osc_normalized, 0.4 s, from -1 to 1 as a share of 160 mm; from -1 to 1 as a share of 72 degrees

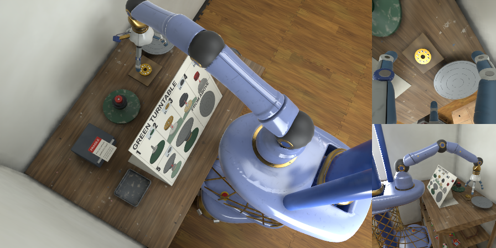R 658 -123 110, 1 0 -100, 30 -95 0, 142, tips 0 -86 145, 75 43 144, -77 44 143. Base. Camera 228 406 1231, 12 -29 -95, -88 -48 4

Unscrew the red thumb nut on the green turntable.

[-0.046, 0.576, 0.029, -0.006, 0.002, -0.444, -0.80, 0.000, 0.039, -0.005, -0.075, -0.045, -0.002, 0.075, -0.041, -0.002, 0.000, 0.000, 0.000]
